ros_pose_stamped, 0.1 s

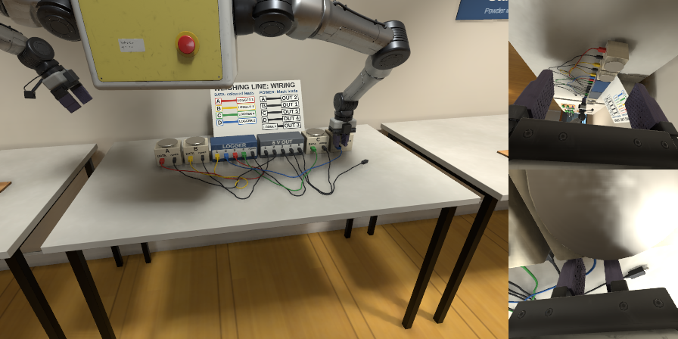R 424 -540 799, 0 0 -100, 18 -98 0, 26. L 223 384 1029, 8 -46 -88, 99 17 0, 94. Base. Camera -706 -210 1270, 88 3 -47, 2 -100 -2
right_pose: {position: {x: 0.4237, y: -0.5397, z: 0.7988}, orientation: {x: 0.996, y: 0.089, z: -0.002, w: 0.000}}
right_gripper: {position: 0.0257}
left_pose: {position: {x: 0.2228, y: 0.3842, z: 1.0294}, orientation: {x: 0.625, y: 0.742, z: -0.155, w: 0.186}}
left_gripper: {position: 0.0940}
base: {forward: 0.0000, left: 0.0000, turn_left: 0.000}

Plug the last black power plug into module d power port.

right_pose: {position: {x: 0.4179, y: -0.5435, z: 0.8135}, orientation: {x: 0.999, y: 0.047, z: -0.006, w: -0.002}}
left_pose: {position: {x: 0.2227, y: 0.3841, z: 1.0294}, orientation: {x: 0.625, y: 0.742, z: -0.155, w: 0.186}}
base: {forward: 0.0000, left: -0.0001, turn_left: 0.000}
